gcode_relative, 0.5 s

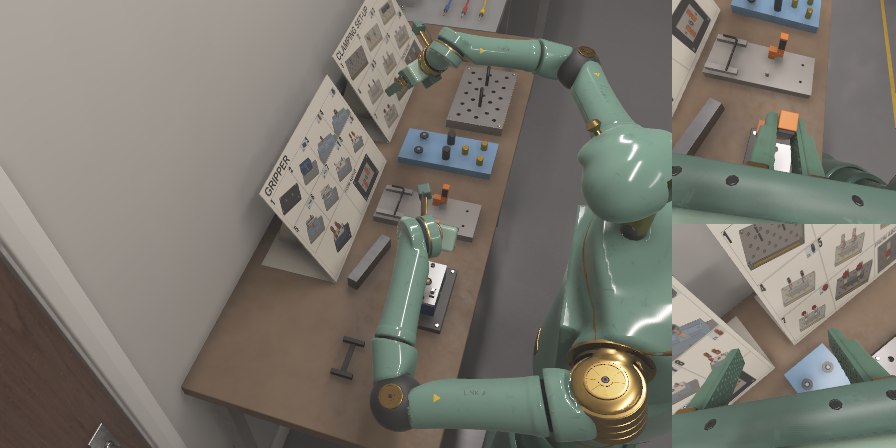R 579 -515 240, 57 -30 -76, -48 -88 -1, 90. L 404 -121 179, 0 -71 -70, -100 1 -1, 15. Base. Camera 244 732 1219, 27 -59 -76, -94 -33 -7

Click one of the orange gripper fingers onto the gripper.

T2 G91 G1 X-2.9 Y22.6 Z-36.9 A0.0 B0.0 C0.0 S0.3
